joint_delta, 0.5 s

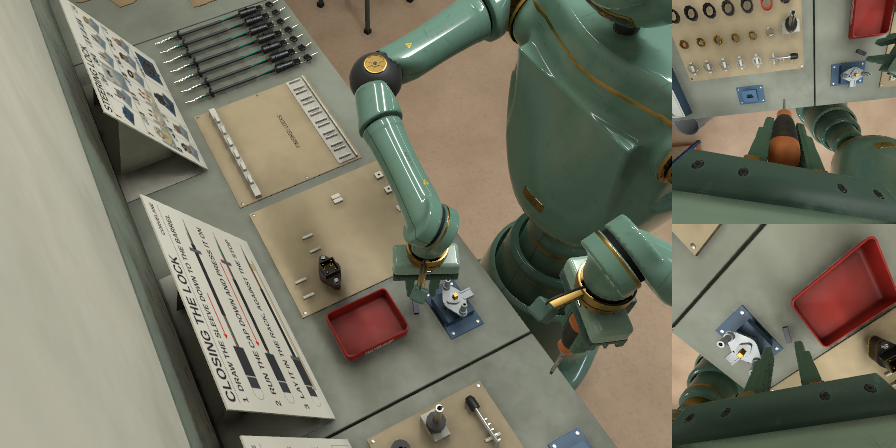R joints 92 1 -100 85 -125 96 -8, 441 58 878, 1 -1 -100, 89 -45 1, 30. L joints 142 72 -115 129 149 -116 74, 358 309 1081, 0 0 -100, -34 -94 0, 29. Torso joints 304. Base. Camera 793 514 1919, -22 -52 -82, -89 45 -5

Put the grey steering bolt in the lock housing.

R478500487483493471474488 L500499500499500500500471 B500500500
